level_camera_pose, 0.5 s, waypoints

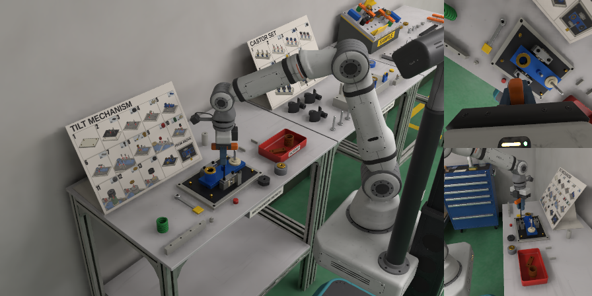R 3 947 1309, 0 100 0, -1 0 100, 17. Camera 1081, 0 57 82, 100 0 0
R501737577500600500499500600017

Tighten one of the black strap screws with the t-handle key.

R501736577499600500477500597000
